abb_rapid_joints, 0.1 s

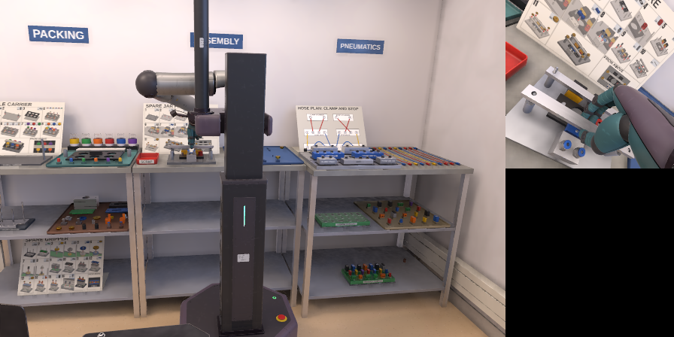R joints -96 91 -67 124 135 42 -47, 427 198 89, 1 3 -100, 100 -1 1, 13, tips 15 32 124, 24 59 126, 6 60 125, -10 44 56, -22 42 51. Torso joints 837. Base. Camera -1489 186 472, 96 -15 -25, -15 -99 3
MoveAbsJ [-95.6,91.2,-66.5,124.2,134.6,42.4,-47.3], vmax, fine, tool0;
g_MoveTo 12.8;
Set_thumb [15.0,31.7,124.1];
Set_index [24.0,59.2,126.2];
Set_middle [6.3,59.9,125.3];
Set_ring [-10.2,43.5,56.1];
Set_little [-22.2,42.0,51.1];
Set_torso [837.4];
Set_base [0.0,0.0,0.0];

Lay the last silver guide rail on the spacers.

MoveAbsJ [-95.4,92.2,-65.8,123.8,135.8,42.5,-47.5], vmax, fine, tool0;
g_MoveTo 0.5;
Set_thumb [17.3,49.2,118.3];
Set_index [22.0,48.9,122.9];
Set_middle [5.9,52.2,121.8];
Set_ring [-10.3,43.7,56.0];
Set_little [-21.8,42.0,51.1];
Set_base [-0.1,0.0,0.0];
